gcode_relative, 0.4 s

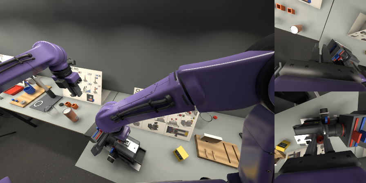R 281 70 1073, 0 0 -100, 42 91 0, 25. L 479 300 1186, 0 0 -100, -18 -98 0, 12. Base. Camera 131 -4 1537, 70 -3 -71, -4 -100 0

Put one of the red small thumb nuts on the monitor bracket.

T1 G91 G1 X0.0 Y0.0 Z0.0 A0.1 B0.0 C-0.6 S39.6
